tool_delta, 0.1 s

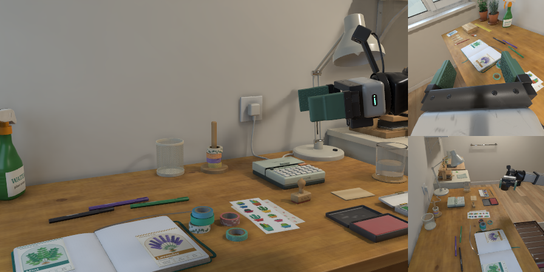R 176 98 689, -99 14 6, 6 0 100, 91. Camera 373, 0 21 98, 100 1 0

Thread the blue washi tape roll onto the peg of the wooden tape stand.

R481517528490488507496
